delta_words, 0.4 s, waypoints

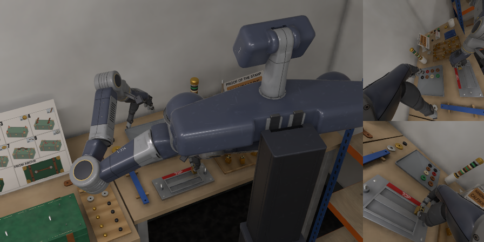R 54 1295 1203, 0 100 1, -42 -1 91, 3, tips 15 34 124, 16 60 125, 7 45 62, -10 43 56, -22 42 51. L -141 1042 1207, 0 100 0, -62 0 -79, 96, tips 15 12 123, 21 -106 124, 4 -106 125, -13 -107 122, -28 -104 102. Base. Camera 2147, 0 66 75, 100 0 0

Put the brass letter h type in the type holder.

R right 2 down 7 away 2 tipaway 1 cw 1 close 3t502514496i503486495m500499501r500499500l500500500 L right 0 B500500500
